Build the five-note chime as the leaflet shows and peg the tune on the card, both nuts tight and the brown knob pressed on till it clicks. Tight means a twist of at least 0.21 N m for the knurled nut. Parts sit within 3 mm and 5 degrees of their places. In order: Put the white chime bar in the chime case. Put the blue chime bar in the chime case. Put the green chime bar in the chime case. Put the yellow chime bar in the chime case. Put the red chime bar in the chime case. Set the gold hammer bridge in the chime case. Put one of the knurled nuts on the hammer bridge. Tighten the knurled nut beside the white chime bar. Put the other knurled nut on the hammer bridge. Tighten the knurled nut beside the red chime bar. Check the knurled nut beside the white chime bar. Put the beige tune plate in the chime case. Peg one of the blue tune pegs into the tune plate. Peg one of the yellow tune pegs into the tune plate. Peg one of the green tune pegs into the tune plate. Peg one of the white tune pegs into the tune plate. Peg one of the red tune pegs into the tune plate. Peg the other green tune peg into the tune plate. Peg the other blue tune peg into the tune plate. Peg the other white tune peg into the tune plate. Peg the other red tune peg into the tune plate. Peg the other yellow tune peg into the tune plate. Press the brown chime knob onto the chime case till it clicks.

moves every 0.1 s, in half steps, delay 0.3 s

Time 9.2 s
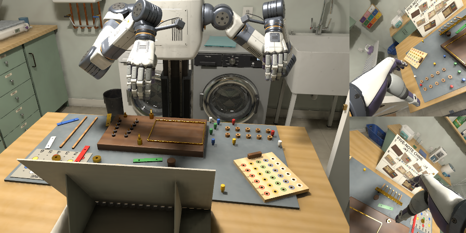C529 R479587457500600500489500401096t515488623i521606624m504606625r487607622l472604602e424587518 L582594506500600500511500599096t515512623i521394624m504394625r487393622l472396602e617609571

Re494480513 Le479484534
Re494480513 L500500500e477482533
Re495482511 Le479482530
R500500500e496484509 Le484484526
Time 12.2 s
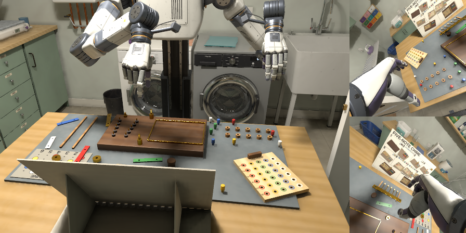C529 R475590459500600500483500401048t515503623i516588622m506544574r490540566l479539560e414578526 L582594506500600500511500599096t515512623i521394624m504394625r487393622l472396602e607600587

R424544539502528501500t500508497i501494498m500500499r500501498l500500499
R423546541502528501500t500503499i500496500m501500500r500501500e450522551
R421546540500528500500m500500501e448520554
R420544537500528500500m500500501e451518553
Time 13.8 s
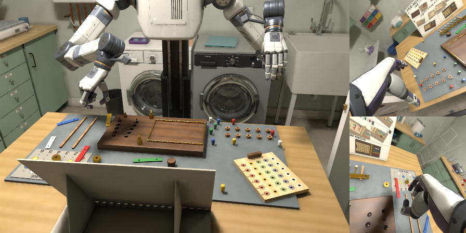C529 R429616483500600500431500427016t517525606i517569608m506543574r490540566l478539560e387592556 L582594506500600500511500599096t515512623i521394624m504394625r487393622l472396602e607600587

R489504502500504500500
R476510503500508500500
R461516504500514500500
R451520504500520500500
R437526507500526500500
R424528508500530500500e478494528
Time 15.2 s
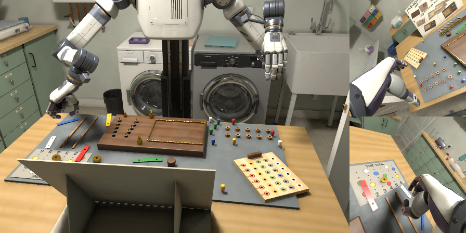C529 R396629486500600500407500464016t517525606i517569608m506543574r490540566l478539560e380592567 L582594506500600500511500599096t515512623i521394624m504394625r487393622l472396602e607600587

R438546508500524503500
R457548506500518503500
R476546503500512500500
R487538501500508500500
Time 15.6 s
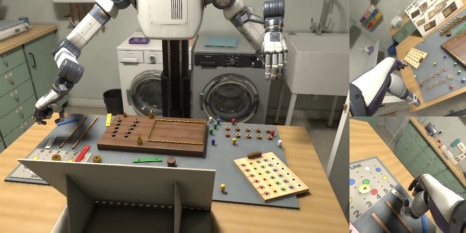C529 R381637488500600500401500485016t517525606i517569608m506543574r490540566l478539560e378592571 L582594506500600500511500599096t515512623i521394624m504394625r487393622l472396602e607600587

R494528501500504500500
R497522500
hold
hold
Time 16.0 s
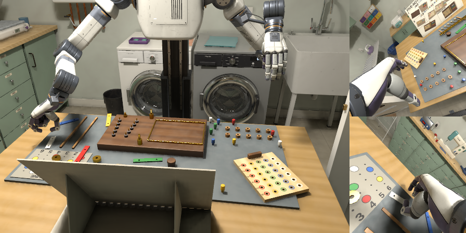C529 R376646489500600501400500492016t517525606i517569608m506543574r490540566l478539560e379594571 L582594506500600500511500599096t515512623i521394624m504394625r487393622l472396602e607600587

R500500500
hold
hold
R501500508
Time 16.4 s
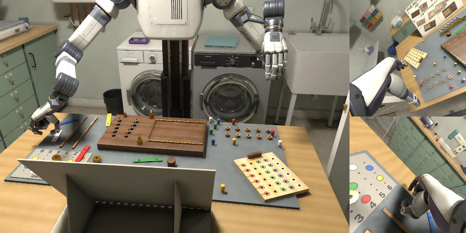C529 R376648489500600500400500493016t517525606i517569608m506543574r490540566l478539560e380594571 L582594506500600500511500599096t515512623i521394624m504394625r487393622l472396602e607600587

R505500518500502500500
R509502526
R510504531
R510508541
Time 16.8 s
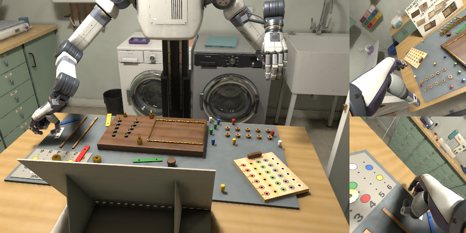C529 R376648489500600500400500493016t517525606i517569608m506543574r490540566l478539560e380594572 L582594506500600500511500599096t515512623i521394624m504394625r487393622l472396602e607600587

R513510548
R511516547500502500500
R510520538e491498528
R505522521
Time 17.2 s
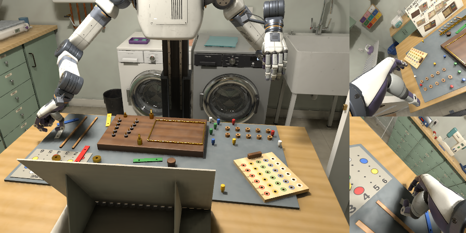C529 R378649497500600500400500494016t517525606i517569608m506543574r490540566l478539560e379595577 L582594506500600500511500599096t515512623i521394624m504394625r487393622l472396602e607600587

R501522508
R500520500
R500514500
hold
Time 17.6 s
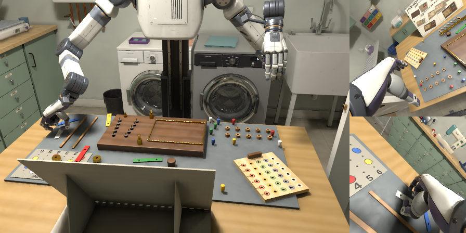C529 R380652503500600500400500495016t517525606i517569608m506543574r490540566l478539560e377595582 L582594506500600500511500599096t515512623i521394624m504394625r487393622l472396602e607600587

R500502500
hold
hold
hold
hold
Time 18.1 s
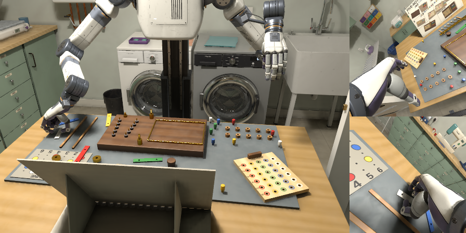C529 R380655503500600500400500495016t517525606i517569608m506543574r490540566l478539560e378596583 L582594506500600500511500599096t515512623i521394624m504394625r487393622l472396602e607600587

hold
R501500498
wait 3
R501500506
R501502513
R500502514
R501502513
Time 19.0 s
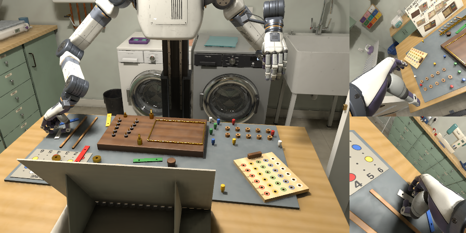C529 R380655503500600500400500495016t517525606i517569608m506543574r490540566l478539560e378596582 L582594506500600500511500599096t515512623i521394624m504394625r487393622l472396602e607600587

hold
hold
hold
hold
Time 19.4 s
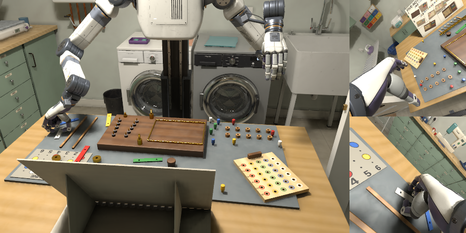C529 R380656505500600500400500495016t517525606i517569608m506543574r490540566l478539560e377596584 L582594506500600500511500599096t515512623i521394624m504394625r487393622l472396602e607600587

R500502500
hold
R500504500
R500504500
R500504500
R500504500
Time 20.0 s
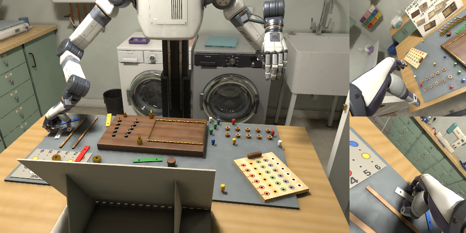C529 R380656506500600500400500495016t517525606i517569608m506543574r490540566l478539560e377596585 L582594506500600500511500599096t515512623i521394624m504394625r487393622l472396602e607600587

hold
R500502500
R500502500
hold
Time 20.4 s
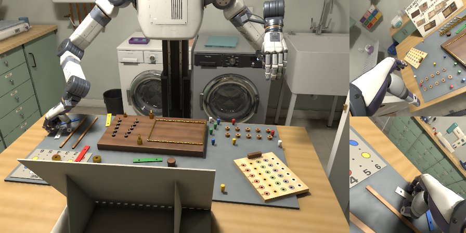C529 R380657506500600500400500495016t517525606i517569608m506543574r490540566l478539560e377596585 L582594506500600500511500599096t515512623i521394624m504394625r487393622l472396602e607600587

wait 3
R500504500
R500506500
R500506500
R500504500
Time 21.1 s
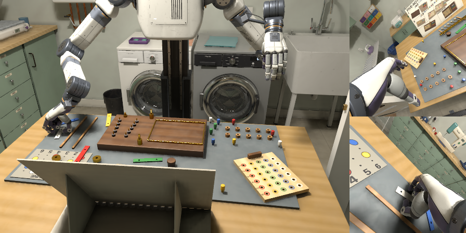C529 R380657506500600500400500495016t517525606i517569608m506543574r490540566l478539560e378596585 L582594506500600500511500599096t515512623i521394624m504394625r487393622l472396602e607600587

hold
R500504500
hold
R500504500
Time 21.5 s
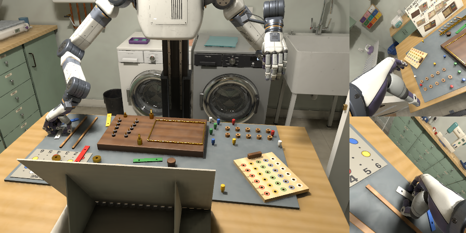C529 R380658506500600500400500495016t517525606i517569608m506543574r490540566l478539560e378596585 L582594506500600500511500599096t515512623i521394624m504394625r487393622l472396602e607600587

hold
hold
Ri499500500
Rt500499500
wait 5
Rt501504501i501495501
hold
hold
Rt500503499i500495500
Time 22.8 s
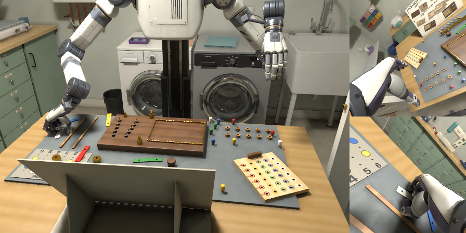C529 R380658506500600500400500495015t517526606i517568607m506543574r490540566l478539560e378597585 L582594506500600500511500599096t515512623i521394624m504394625r487393622l472396602e607600587

Ri500495500
Rt499498500i500495500
Rt500498500i500500501
Rt500501499i500499499m500500499r500500499l501500499
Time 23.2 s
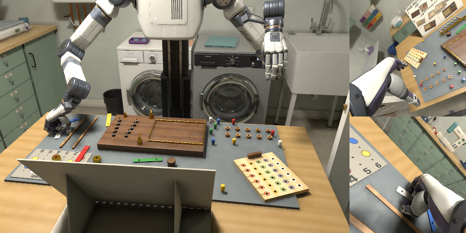C529 R380658506500600500400500495009t518530607i518563608m506543574r490540566l478539560e378597585 L582594506500600500511500599096t515512623i521394624m504394625r487393622l472396602e607600587

Rt501505498i501497498m500500497r500500497l501500497
hold
Rm500500497r500500497l501500497
R500502500t500502499m500500497r500500497l501500497
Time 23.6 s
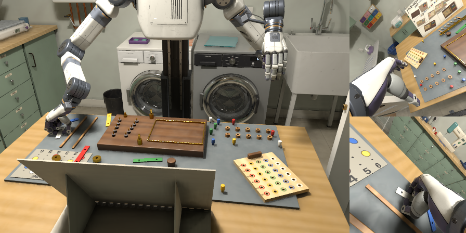C529 R380658506500600500400500495008t517529606i518560608m506543574r490540566l478539560e378597585 L582594506500600500511500599096t515512623i521394624m504394625r487393622l472396602e607600587

Ri500496499m500500497
Rm500500497r500500497l500500498
R500498500
R500494500m500500497r500501498l500501498
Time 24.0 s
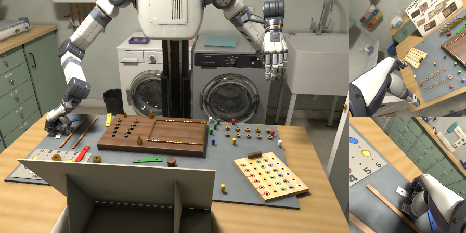C529 R380659506500600500400500495005t518532606i519561607m506543570r490540562l479539556e378597585 L582594506500600500511500599096t515512623i521394624m504394625r487393622l472396602e607600587

R498486499
R498480499
R500478500m500501499r500501499l500501499
R499480502
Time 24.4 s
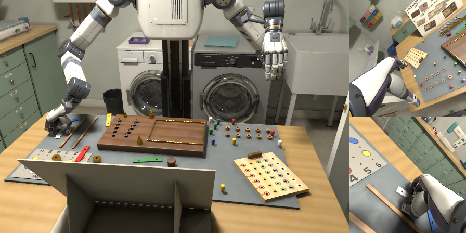C529 R380658506500600500400500495005t518532606i518561608m506543567r490540559l479539554e378597585 L582594506500600500511500599096t515512623i521394624m504394625r487393622l472396602e607600587

R499482502
R500482500r499501499
R501484498
R501486498
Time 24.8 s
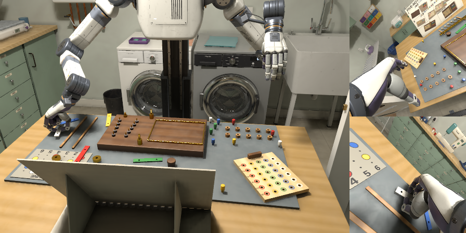C529 R380654506500600500400500495006t518532606i518561608m506544565r490541558l479541552e377595585 L582594506500600500511500599096t515512623i521394624m504394625r487393622l472396602e607600587

R501490498
hold
hold
hold
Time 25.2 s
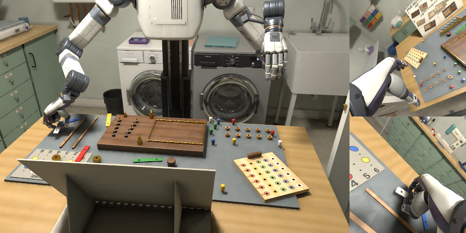C529 R380651506500600500400500495006t518532606i518561608m506544565r490542557l478541552e376595585 L582594506500600500511500599096t515512623i521394624m504394625r487393622l472396602e607600587

R504490501500496500500
R510478500500494500500
R518464495500490500500
R527456489500486500500
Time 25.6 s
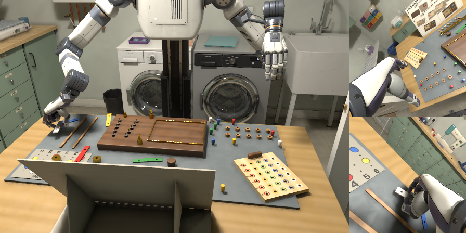C529 R380650505500600500400500494006t518532606i518561608m506544565r490542557l478541552e376595585 L582594506500600500511500599096t515512623i521394624m504394625r487393622l472396602e607600587

R539454486500476500500
R550460484500468500500
R556474483500464500500e495490487
R557488484501464498500
